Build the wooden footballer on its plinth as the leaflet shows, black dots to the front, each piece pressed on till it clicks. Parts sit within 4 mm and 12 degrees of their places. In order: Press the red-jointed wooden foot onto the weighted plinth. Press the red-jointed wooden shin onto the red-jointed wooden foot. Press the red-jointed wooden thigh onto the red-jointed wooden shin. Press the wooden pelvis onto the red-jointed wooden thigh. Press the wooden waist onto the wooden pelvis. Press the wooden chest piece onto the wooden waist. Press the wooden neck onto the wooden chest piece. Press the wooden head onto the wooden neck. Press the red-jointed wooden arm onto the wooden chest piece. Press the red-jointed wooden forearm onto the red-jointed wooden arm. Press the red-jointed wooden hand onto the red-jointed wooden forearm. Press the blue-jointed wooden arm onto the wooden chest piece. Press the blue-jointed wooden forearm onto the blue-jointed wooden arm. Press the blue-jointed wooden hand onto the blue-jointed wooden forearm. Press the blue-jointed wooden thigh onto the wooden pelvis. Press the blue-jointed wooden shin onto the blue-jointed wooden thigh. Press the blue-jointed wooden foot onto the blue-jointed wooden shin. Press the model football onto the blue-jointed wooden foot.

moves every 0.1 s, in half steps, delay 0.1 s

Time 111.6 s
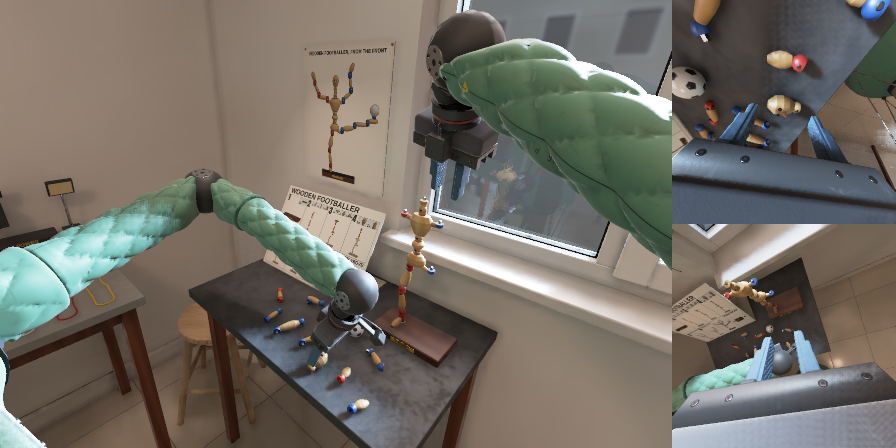C522 R546537384516592537562520424029e571538252 L496644398468592522440498420071e414565461

hold
hold
hold
hold
L497496499
L499494498499498498500
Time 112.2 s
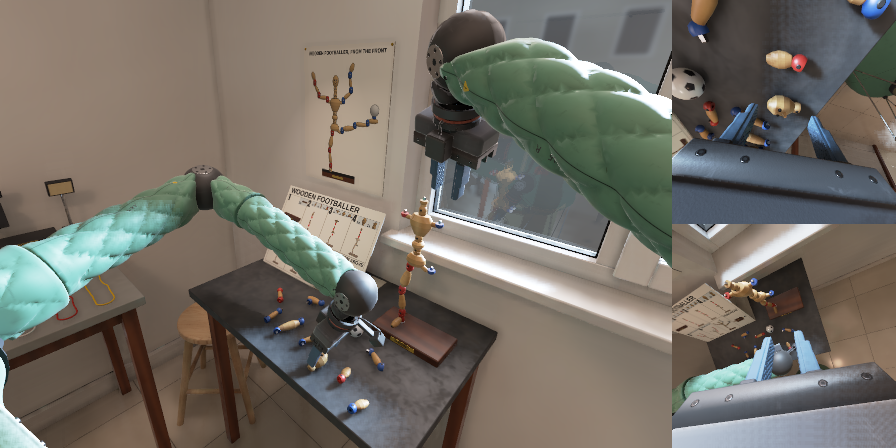C522 R547537384516592537562520424029e571538252 L496644398468592522440498420071e414563461

L501490497500492496500
L501490497501484495477
L501488497501478490500
L500488496502472487500
L500486496501468486500
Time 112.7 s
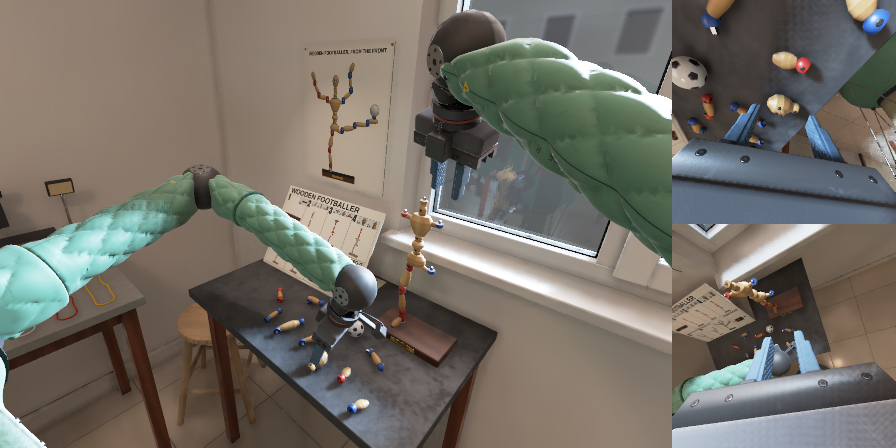C522 R547537384516592537562520425029e571538252 L497642398471594518451502413054e412562461

L498484497500466484500e483500506
L496484498501464483500
L495486499501464483500
L493488500501464486500
L492488502501464486500
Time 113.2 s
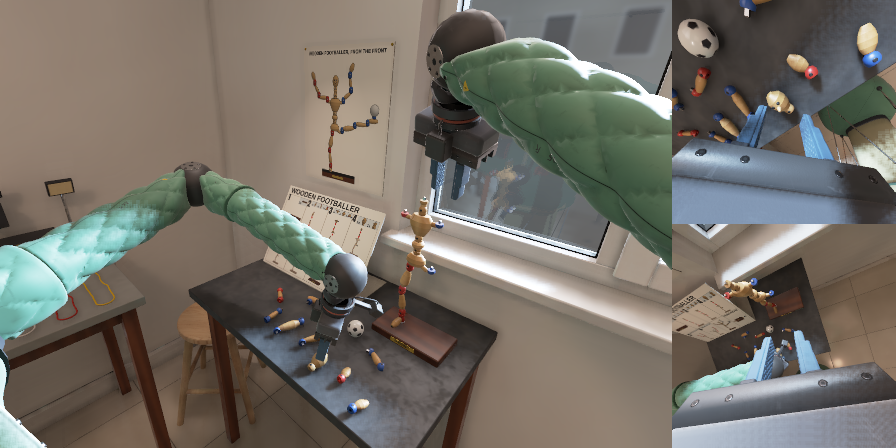C522 R546536384516592537562520425029e571538252 L498639397480597511483508402048e406561463

L491490501501466483500
L489492502501466483500
L488494503501464486500e474506511
L487498501501464486500e476506510
L489500504501464483500e475508508
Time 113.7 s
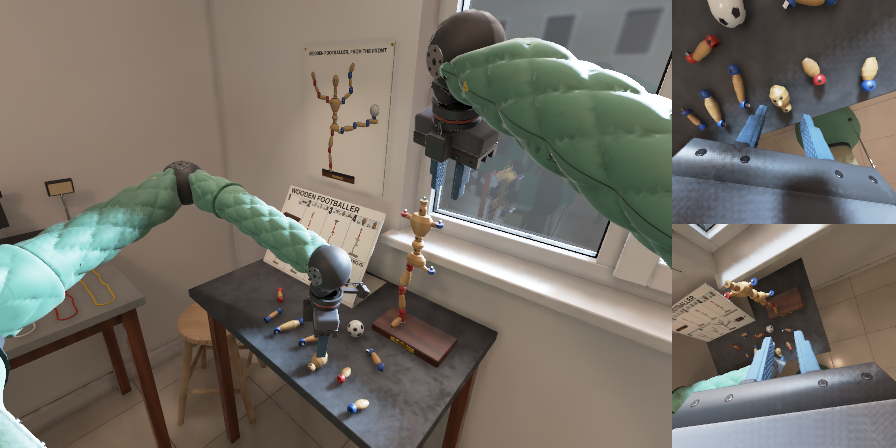C522 R546536384516592537562520424029e571538252 L496637398490599507514509401048e399562466

L489504504501466483500e475512508
L491504505502466485500
L493506504502464485500
L495508503500464484500
L496508505500466484500
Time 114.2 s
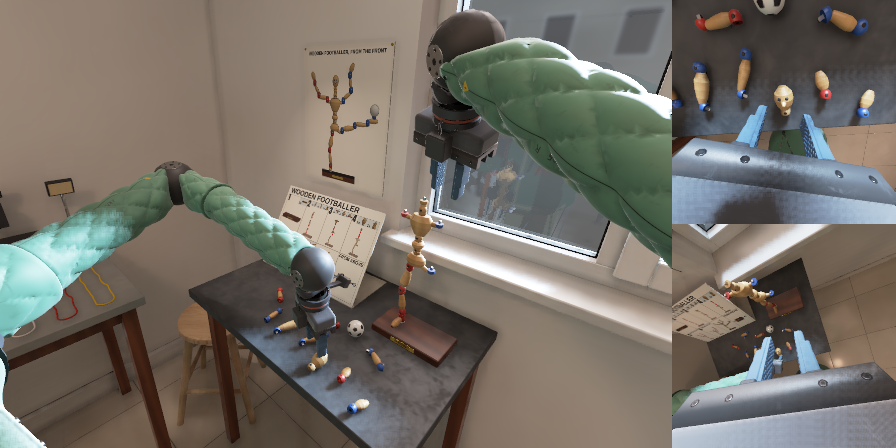C522 R546536384516592537562520424029e571538252 L494639400503600508547506412048e392563469

L496510505501468486500
L499510503502470487500
L501508502503476489500e499512503
L500508500501484490500e500506500
L500506500500492496500e501510502
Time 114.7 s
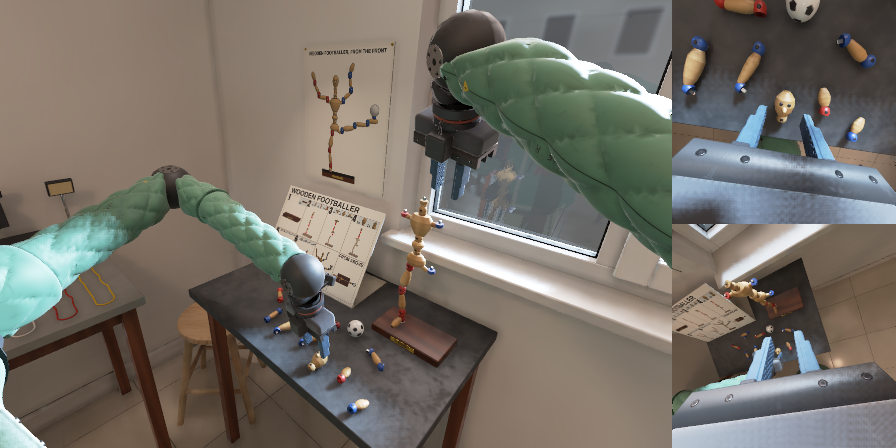C522 R547536384516592537562520424029e571538252 L494642402514598511572498431048e388566470

L498504501499496498500
hold
hold
hold
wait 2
L502512503
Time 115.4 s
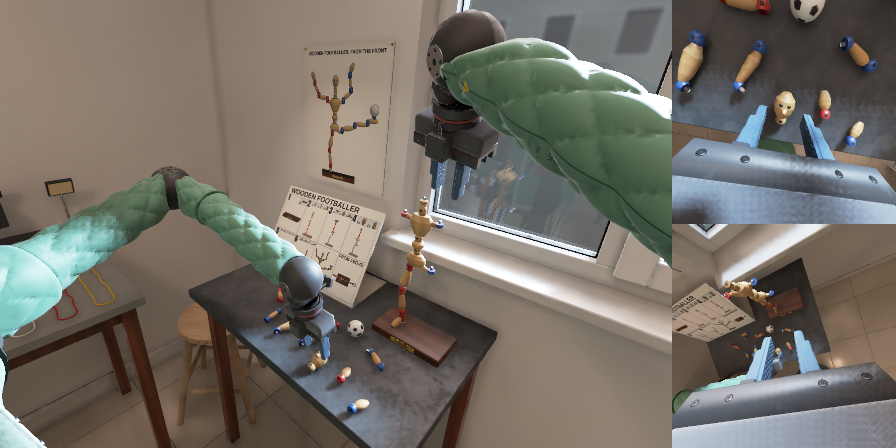C522 R547536384516592537562520424029e571538251 L494643402515598511574497433048e388567470

L503528505502500499500
L504542507
L504544507e512528500
L503534505e509518499
L501518502e507516500
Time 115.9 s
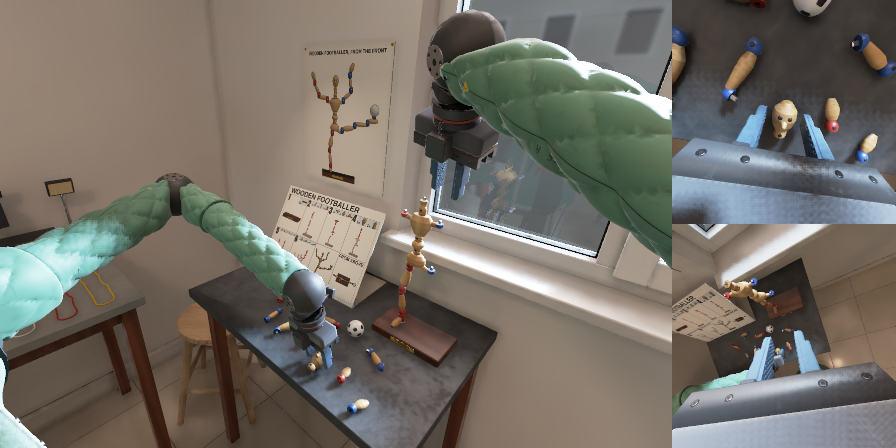C522 R547537385516592537562520424029e571538252 L496652404515598512574497433048e389571470

L498506501
hold
hold
hold
L500496500500500500460
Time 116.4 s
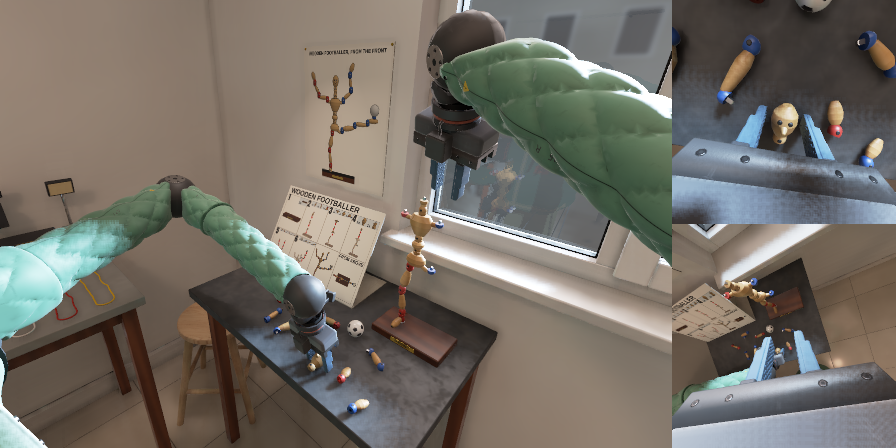C522 R547537384516592537562520424029e571538251 L496654404515598512574497433048e390573470

L499498498500500500460
L497498499500500500460
hold
L497496499500500500469
hold
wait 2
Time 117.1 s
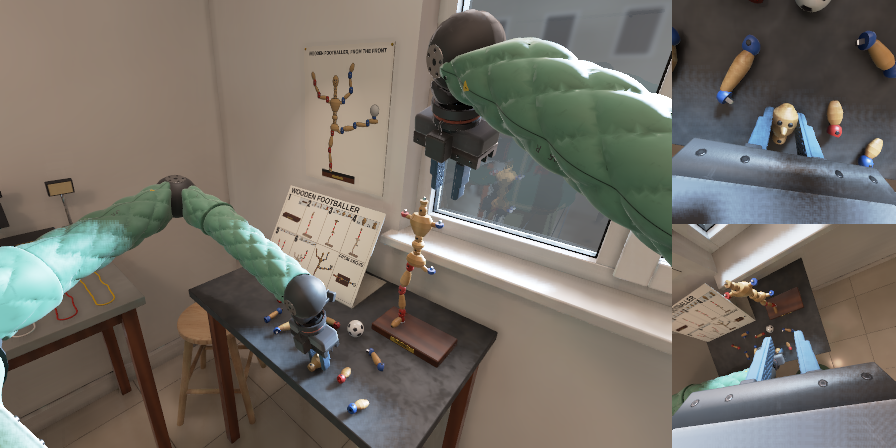C522 R547536384516592537562520424029e571538251 L496654404515598512574497433030e390572470

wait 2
L498492501
L498486501
L499474503501500497500
L502462503504500495500
L512444509509500492500
L524428513515500486500e508462493
